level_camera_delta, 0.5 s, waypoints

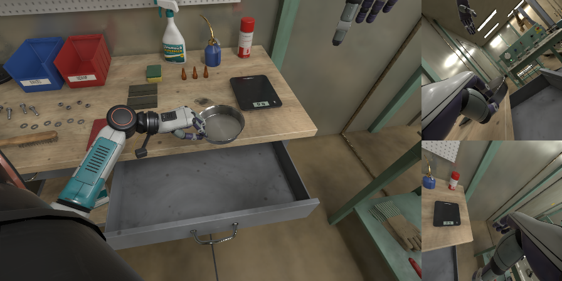R 240 153 394, 0 100 0, 58 0 81, 93, tips 15 -10 122, 21 103 119, 4 105 123, -13 105 119, -28 101 98. L -29 475 420, 57 80 16, -77 60 -21, 0, tips 17 -42 120, 22 -58 122, 4 -53 122, -12 -54 118, -26 -60 108. Camera 1457, 0 77 64, 100 0 0

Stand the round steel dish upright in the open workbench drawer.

R500500500500500500500 L509552410500522499500t498471482i499517494m501510495r500502499l500501500
